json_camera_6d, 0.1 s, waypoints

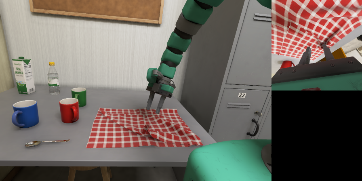R 79 85 640, -33 94 -1, 77 26 -58, 40. Camera 362, 8 -95 -31
{"arm": {"position": [0.079, 0.085, 0.640], "rotation": [0.541, 0.200, 0.817, 0.774, 0.260, -0.577], "gripper": 0.040}}

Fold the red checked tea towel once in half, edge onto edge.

{"arm": {"position": [0.061, 0.086, 0.667], "rotation": [0.391, 0.151, 0.908, 0.887, 0.202, -0.416], "gripper": 0.040}}
